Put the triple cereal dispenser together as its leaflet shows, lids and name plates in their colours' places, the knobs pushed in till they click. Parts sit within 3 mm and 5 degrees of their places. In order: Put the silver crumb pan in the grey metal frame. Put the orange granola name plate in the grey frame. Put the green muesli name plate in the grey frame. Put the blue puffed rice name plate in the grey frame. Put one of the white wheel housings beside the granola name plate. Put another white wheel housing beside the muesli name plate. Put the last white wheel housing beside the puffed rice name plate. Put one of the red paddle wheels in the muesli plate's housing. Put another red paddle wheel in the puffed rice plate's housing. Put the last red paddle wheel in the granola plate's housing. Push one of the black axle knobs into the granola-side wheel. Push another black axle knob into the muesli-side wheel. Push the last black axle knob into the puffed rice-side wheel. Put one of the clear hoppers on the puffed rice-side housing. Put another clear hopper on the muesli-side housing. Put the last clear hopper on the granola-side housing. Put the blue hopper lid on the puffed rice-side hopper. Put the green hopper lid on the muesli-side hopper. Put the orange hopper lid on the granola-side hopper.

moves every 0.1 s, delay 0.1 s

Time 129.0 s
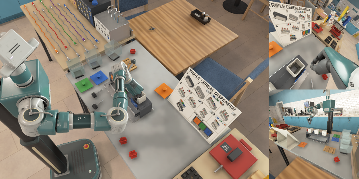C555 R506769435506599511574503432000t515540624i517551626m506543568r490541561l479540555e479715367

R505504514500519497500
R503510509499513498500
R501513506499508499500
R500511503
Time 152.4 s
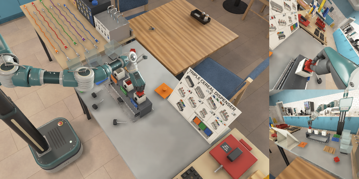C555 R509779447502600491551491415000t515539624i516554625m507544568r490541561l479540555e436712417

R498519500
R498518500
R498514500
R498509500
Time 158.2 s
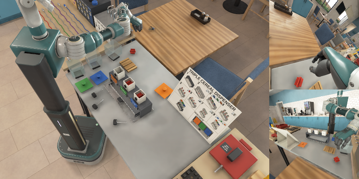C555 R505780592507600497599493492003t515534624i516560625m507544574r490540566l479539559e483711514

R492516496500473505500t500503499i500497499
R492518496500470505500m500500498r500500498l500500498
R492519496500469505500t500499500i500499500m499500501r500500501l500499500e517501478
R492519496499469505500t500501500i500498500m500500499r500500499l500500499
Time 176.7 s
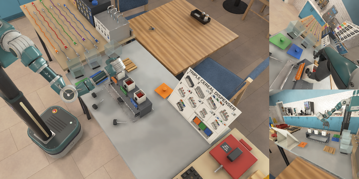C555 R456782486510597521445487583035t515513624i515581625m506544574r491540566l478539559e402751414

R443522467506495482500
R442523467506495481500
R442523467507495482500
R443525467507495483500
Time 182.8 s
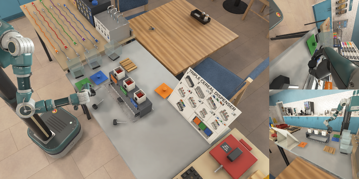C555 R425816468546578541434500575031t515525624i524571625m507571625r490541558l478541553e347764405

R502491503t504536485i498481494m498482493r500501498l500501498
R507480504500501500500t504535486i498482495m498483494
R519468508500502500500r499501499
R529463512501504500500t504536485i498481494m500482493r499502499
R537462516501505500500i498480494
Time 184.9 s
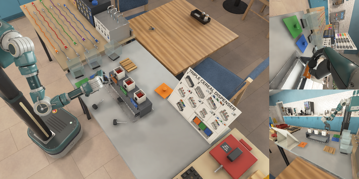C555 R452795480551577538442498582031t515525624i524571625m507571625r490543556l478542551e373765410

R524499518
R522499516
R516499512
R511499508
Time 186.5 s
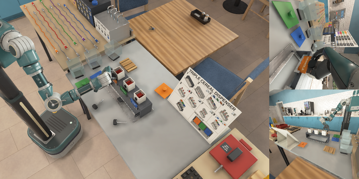C555 R462795488551577538442498582031t515525624i524571625m507571625r490543556l478542551e382764415

R501499501
R501499502t503519495i499490498m500491497
Rt500499500i501500500m501500500
Ri501501500m500501500
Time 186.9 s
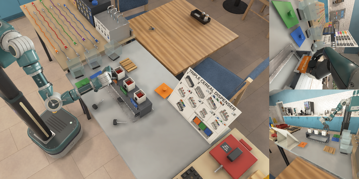C555 R462795488551577538442498581032t515525624i523571625m506571625r490543556l478542551e383764416

Rt500499500i500501500m500501500
Rt500499500i500502500m500502500
Rt500498500i500503500m500502500
Rt501490500i500509500m500509500r500498504l501498502
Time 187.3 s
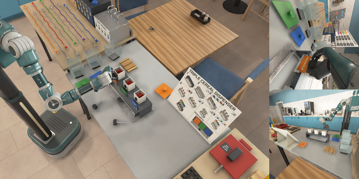C555 R463795488551577538442498582037t515522624i524574625m506574625r490543556l478542551e383764416

Rr500499504l501497503
Rt500493500i500504500m500505500r500498507l500498505
Rt500498500m501500500
R496495498m500499500r500500504l500500503
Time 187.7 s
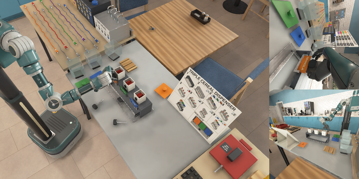C555 R463795488551577538442498582053t515513624i524581626m506581625r490541562l478539556e383764416

R491487494m500499500r500500502
R484481486t500499500i500501500m500501500r500500502l501500502
R477480478499498500500
R471491467499496500500r500500502l501500502
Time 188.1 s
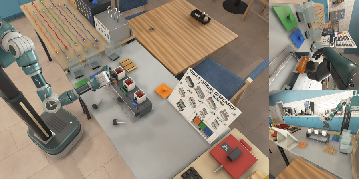C555 R457789483551577538442498581054t515512624i524581626m506581625r490541565l479539558e379763411

R466510457499493500500
R463526450499492501500l500500501
R463532449499492501500
R463533449499492500500
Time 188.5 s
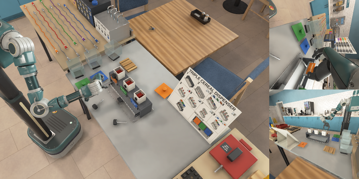C555 R444796465547578542434499575054t515512624i524581626m506582625r490541566l479539560e364761402

R463534450499492500500
R464533452499492500500
R467531455499493501500
R473527463499494501500
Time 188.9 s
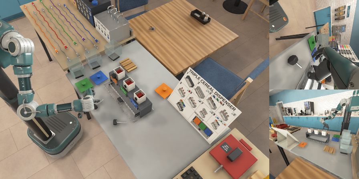C555 R430809445542578546426500568054t515512624i524581626m506582625r490541566l478539560e351757397

R481520474499496500500
R488514485499497500500
R494509493
R497506498
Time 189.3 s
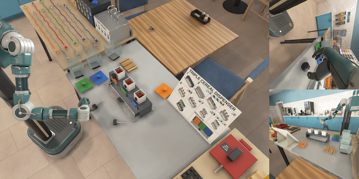C555 R424815437540578548423500564054t515512624i524581626m506582625r490541566l478539560e348756396

hold
hold
hold
R503505505
R507510508
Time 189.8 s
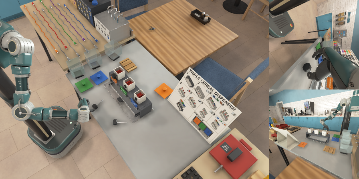C555 R424816437540579547423500564054t515512624i524581626m506582625r490541566l478539560e349757396

R509514510
R509515510
R507514510
R505512509
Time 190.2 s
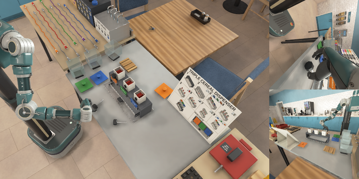C555 R427822440540579547423500564054t515512624i524581626m506582625r490541566l478539560e353759399

R505510507
R505509507
R503506505
hold
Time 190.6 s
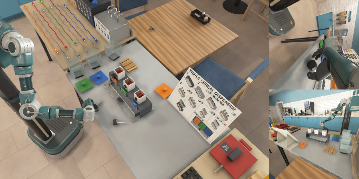C555 R429826443540579547423500564054t515512624i524581626m506582625r490541566l478539560e355761401

hold
Rt500503500i500497500m500497500
Rt500509500i500492500m500492500
Rt500512500i500488500m500488500
Rt500511500i500488500m500488500
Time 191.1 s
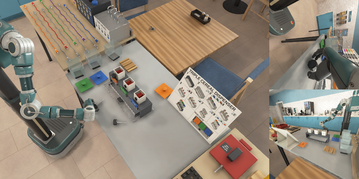C555 R429826443540579547423500564044t515517624i524576626m506576625r490541566l478539560e355761401

Rt500508500i500494500m500495500
Rt500505499i499496499m500497499
Rt502522494i498490497m499491496r500500497l501501498
Rt504536486i498482494m499483493
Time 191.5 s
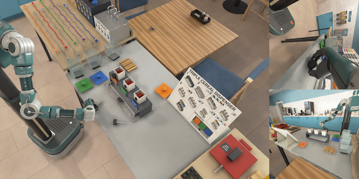C555 R429826443540579547423500564033t515522625i524570626m506570625r490541566l478539560e355761401

R500498501t505540483i498479493m499481492r500500497l501500497
R499489501t504540483i498477493m499479492r500500497l500500498
R499480501l500500498
R499475501r500500497l501500498
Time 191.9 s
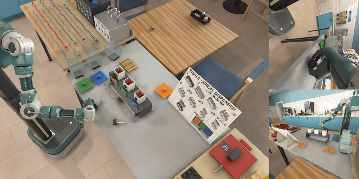C555 R429824443540579547423500564030t515524624i524570626m505570625r490541562l479539556e354760400

R500477500t504537485i497479493m500480492r500500497l501501498
R500485501t503533487i497481494m500483493l500501498
Rt503529490i497484495m500485494r500501497l500500498
R499499501t502526492i498485496m500487495l500500498
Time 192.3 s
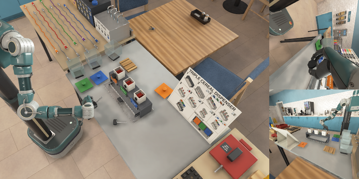C555 R429816443540579547423500564031t515524624i524569626m506569625r490541559l479540554e354759398

Rt502524493i498486497m500488496r500501498l500501498
Rt502523493r500501498
R503497502500501500500t502525493
R510492504500503500500t502527491i499485495m500487495r500501499l500501499
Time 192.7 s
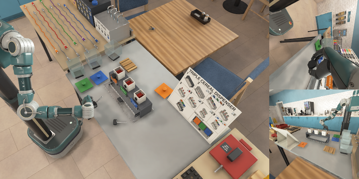C555 R429816443540579547423500564031t515523624i523569626m506569625r490542557l478541551e354758398

R522484506500505500500t503530490i498484495m500485495
R533477508500506500500t503531490i498484495
R542470511500508499500t504534488i498482495m499483494
R547467512500510499500t504535487i498482494m499483493
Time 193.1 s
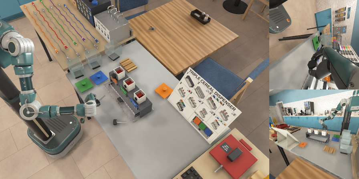C555 R439809445543579545428500569031t515523624i524569626m507569626r490543556l478542551e362758399

R547467512500510499500t504534487
R543470511500509499500t503533489i497483495m499484494
R534476509500507499500
R524484507500505499500
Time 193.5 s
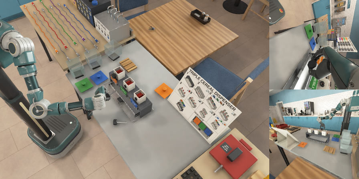C555 R458797449549578539438500578031t515523624i523569625m507569625r490543556l478542551e374757401

R515492504499503499500t503531489i499484495m498485494
R508497503500502499500t503530490m499486494
R503500501t503529491i498485496m499486495
hold
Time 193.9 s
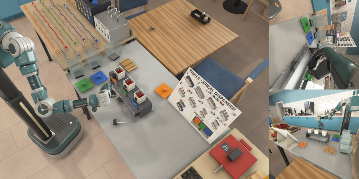C555 R464794451551578536441501581031t515523624i524569625m507569625r490543556l478542551e377757402

hold
hold
R504499505
R508499508501501501500
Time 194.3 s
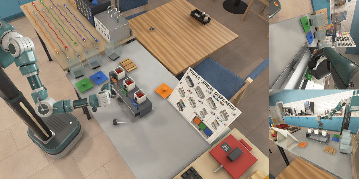C555 R464795451551578537441501581031t515523624i523569626m506569625r490543556l478542551e378757402

R513499511
R515500512t503530490
R519500516
R523499518
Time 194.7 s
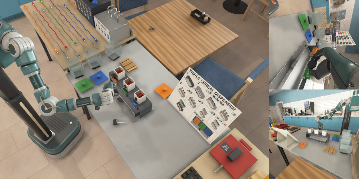C555 R470795455550578537442499581031t515523624i523569626m506569625r490543556l478542551e384756405

R524499519t503531489i499484495m499485494
R522499517
R517499513
R511499509t504532489i498483495
